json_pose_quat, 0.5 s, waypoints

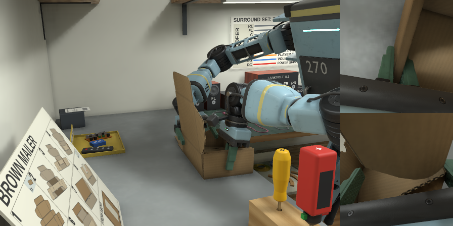R 458 -176 883, 2 94 -34, 100 -5 -8, 110. L 439 17 856, 18 -1 -98, -3 -100 0, 9. Base. Camera 819 807 1230, -25 -94 -24, -96 26 -3
{"right": {"position": [0.458, -0.176, 0.883], "rotation": [0.418, -0.609, -0.548, -0.392], "gripper": 0.110}, "left": {"position": [0.439, 0.017, 0.856], "rotation": [0.002, 0.996, -0.016, 0.089], "gripper": 0.009}, "base": [0.000, 0.000, 0.000]}

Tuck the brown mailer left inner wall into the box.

{"right": {"position": [0.458, -0.176, 0.880], "rotation": [0.415, -0.607, -0.550, -0.396]}, "left": {"position": [0.440, 0.017, 0.848], "rotation": [-0.001, 0.996, -0.016, 0.087], "gripper": 0.004}}
